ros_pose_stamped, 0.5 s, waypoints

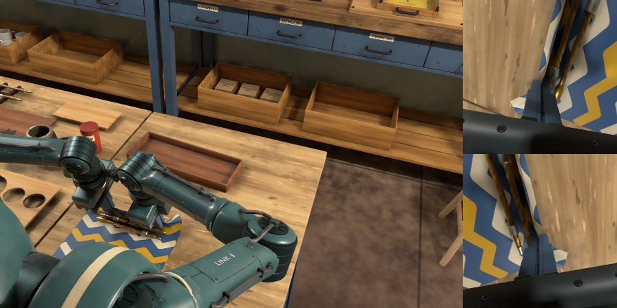R 476 -51 32, 28 0 -96, 96 0 28, 2. L 476 79 31, 28 -1 -96, -96 0 -28, 2. Base. Camera -148 -415 816, 74 23 -63, 33 -94 4
right_pose: {position: {x: 0.4761, y: -0.0515, z: 0.0317}, orientation: {x: 0.700, y: 0.700, z: 0.099, w: 0.098}}
right_gripper: {position: 0.0018}
left_pose: {position: {x: 0.4762, y: 0.0791, z: 0.0314}, orientation: {x: -0.701, y: 0.699, z: -0.101, w: 0.097}}
left_gripper: {position: 0.0017}
base: {forward: 0.0000, left: 0.0000, turn_left: 0.000}

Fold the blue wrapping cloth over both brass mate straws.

right_pose: {position: {x: 0.4674, y: -0.0508, z: 0.0329}, orientation: {x: 0.693, y: 0.694, z: 0.138, w: 0.138}}
right_gripper: {position: 0.0031}
left_pose: {position: {x: 0.4671, y: 0.0787, z: 0.0324}, orientation: {x: -0.694, y: 0.692, z: -0.141, w: 0.139}}
left_gripper: {position: 0.0000}
base: {forward: 0.0000, left: -0.0002, turn_left: 0.000}
